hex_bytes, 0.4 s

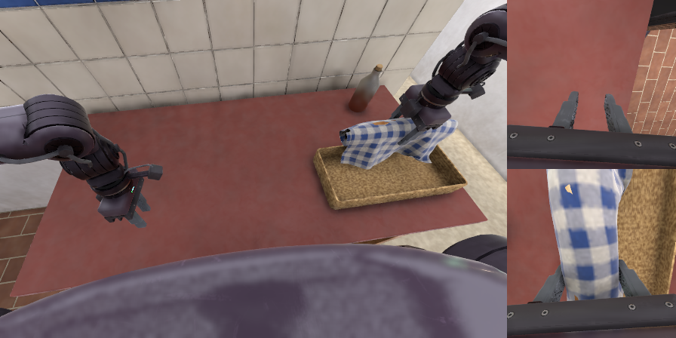R 426 438 394, -1 100 8, 14 8 -99, 67. L -285 493 156, 3 98 -20, 14 -20 -97, 36. Base. Camera 595, 0 86 51, 100 0 0

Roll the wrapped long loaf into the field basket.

7E48017EE800800800688800800800800800800AB7800800800
